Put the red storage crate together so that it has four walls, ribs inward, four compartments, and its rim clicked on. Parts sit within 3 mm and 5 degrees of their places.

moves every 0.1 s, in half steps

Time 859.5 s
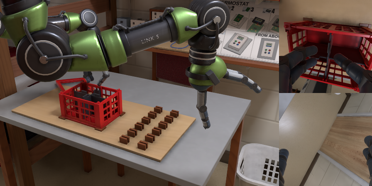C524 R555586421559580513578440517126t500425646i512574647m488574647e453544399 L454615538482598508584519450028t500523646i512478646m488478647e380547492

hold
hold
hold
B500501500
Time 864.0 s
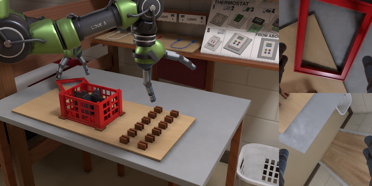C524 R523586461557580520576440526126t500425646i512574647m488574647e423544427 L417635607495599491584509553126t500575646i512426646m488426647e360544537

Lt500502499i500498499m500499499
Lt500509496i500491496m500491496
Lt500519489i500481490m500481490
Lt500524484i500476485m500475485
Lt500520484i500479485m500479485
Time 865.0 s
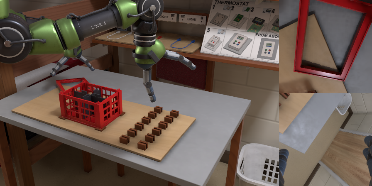C524 R523586461557580520576440526126t500425646i512574647m488574647e423544427 L417635607495599491584509553126t500603627i512398629m488398629e360544537

L497520502502500499500
L498542504i500506503
L499568503t500496503i500505503m500505503
L498576501t500496502i500504502m500504502
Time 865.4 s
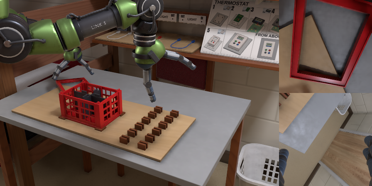C524 R523586461557580520576440526126t500425646i512574647m488574647e423544427 L417642607495600492584509553126t500598631i512405633m488404633e362542540

L497568499
L497546499t500501499m500500499
Lt500498502i500504502m500503502
Lt500499501i500501500m500501500
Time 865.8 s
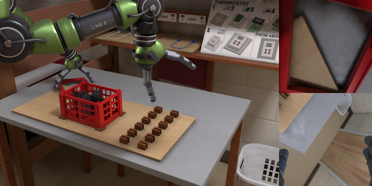C524 R523587462557580520576440526126t500425646i512574647m488574647e423544427 L417651608495600491584509553126t500596632i512408634m488407634e367539548

Li500499500
Lt500494504i500507506m500508506
Lt500490507i500511508m500512508
Lt500488508m500511508
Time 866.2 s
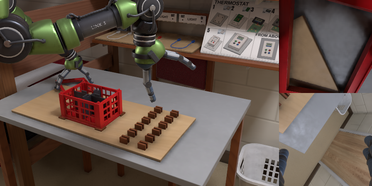C524 R523586461557580520576440526126t500425646i512574647m488574647e423544427 L417651607495600492584509553126t500590636i512413639m488413638e367538548

Lt500495503i500502501m500502501
Li500501500m500501500
Lt500496501i500503501m500505501
Lt500494502i500505502m500506503
Lm500506503
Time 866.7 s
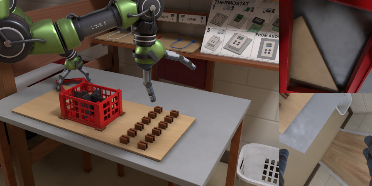C524 R523586461557580520576440526126t500425646i512574647m488574647e423544427 L417651608495600492584508553126t500586638i512417641m488415639e367539548

L499492498t500494504i500505503m500507504
L499478498
L499456498
L499430498t500493503i500505502
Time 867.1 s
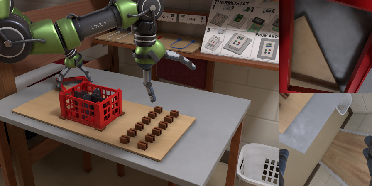C524 R523587462557580520576440526126t500425646i512574647m488574647e423544427 L417647608495600492584509553126t500586639i512418642m488416640e365540545

L496420498
L495430496
L498452497t500493504m500508504
L499474498
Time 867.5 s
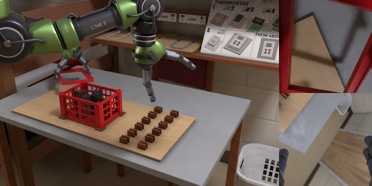C524 R523586461557580520576440526126t500425646i512574647m488574647e423544427 L417637607495600492584508553126t500586639i512418642m488416640e360543538

hold
hold
hold
hold
L498498497
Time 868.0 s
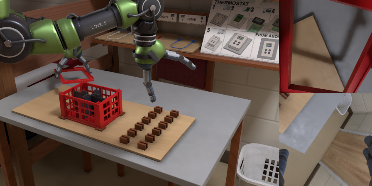C524 R523586461557580520576440526126t500425646i512574647m488574647e423544427 L417636607495600492584509553126t500586639i512419642m488416640e360543537

hold
L498498497
L498498497
hold
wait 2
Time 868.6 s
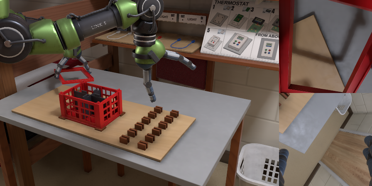C524 R523586461557580520576440526126t500425646i512574647m488574647e423544427 L417636607495600492584509553126t500586639i512419642m488416640e360544537

L499482498
L499462496500502500500
L507430481499516498500
L515406461501534497500
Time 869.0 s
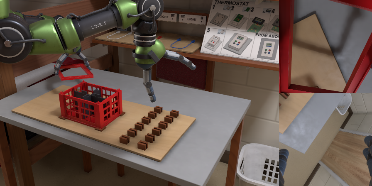C524 R523586461557580520576440526126t500425646i512574647m488574647e423544427 L418629606495600492587508549126t500586639i512419642m488416640e358544535

L530406428501568497500
L542422396503598498500
L554450370502622496500
L560472358499634496500
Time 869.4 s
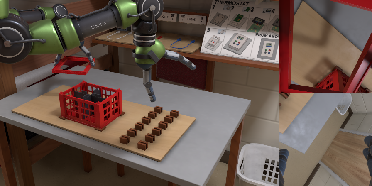C524 R523586461557580520576440526126t500425646i512574647m488574647e423544427 L425617589493600497600507497126t500586639i512419642m488416640e355546527

L563488354498640494500
L563496351497642495500
L563500351497642495500
L563500351495640496500
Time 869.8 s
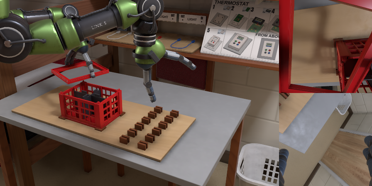C524 R523587461557580520576440526126t500425646i512574647m488574647e424544427 L436617565495600503566505425126t500586639i512419642m488416640e358546525

L562498353493640497500
L560496354493640497500
L555500361492632498500t500494503
L549506373493620500500
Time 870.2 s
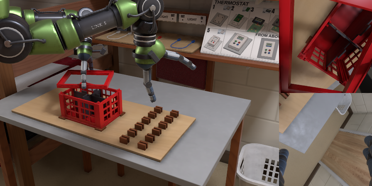C524 R523587461557580520576440526126t500425646i512574647m488574647e423544427 L446617542498600503494503400126t500586639i512419642m488416640e368544525

L534518406494590502500
L520524439496558501500
L508520468
L501510487497512499500
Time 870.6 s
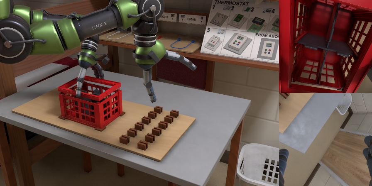C524 R523587461557580520576440526126t500425646i512574647m488574647e423544427 L450620532498600502462501407126t500586639i512419642m488416641e377541524

hold
hold
hold
hold
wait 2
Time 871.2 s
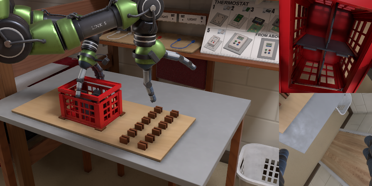C524 R523587461557580520576440526126t500425646i512574647m488574647e423544427 L450620532499600501461500408126t500586639i512419642m488416641e377541524

L498498501
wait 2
L498500501
L497502502499500503500
L497506502
L496508501
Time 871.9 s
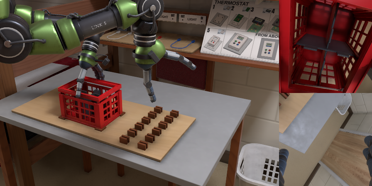C524 R523587461557580520576440526126t500425646i512574647m488574647e423544427 L450621532497600501461500408126t500586639i512419642m488416641e378541524

L496510498
L496508498
L496508498
L497506499
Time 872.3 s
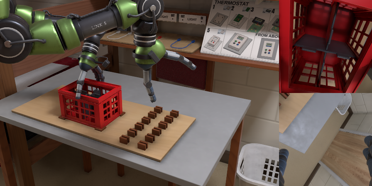C524 R523587461557580520576440526126t500425646i512574647m488574647e423544427 L450623532497600501461500408126t500586639i512419642m488416641e379541525

L497506499
L497506499
hold
hold
L497504499
